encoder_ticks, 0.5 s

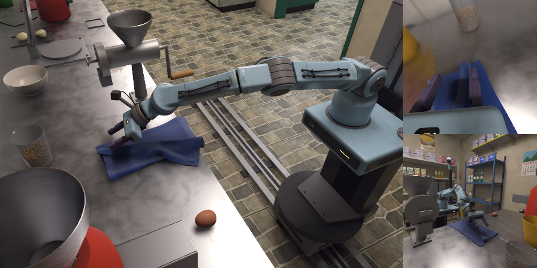R joints -5 71 -41 45 -91 -21 -44, 923 -127 74, 87 -15 -48, -17 -99 0, 54. Torso joints 510. Base. Camera 973 630 711, -31 -67 -67, -91 41 0
1992,2856,1582,2560,1012,1811,1552,54,510,0,0,2048

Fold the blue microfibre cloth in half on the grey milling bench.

2001,2920,1543,2484,976,1815,1651,48,510,0,0,2048
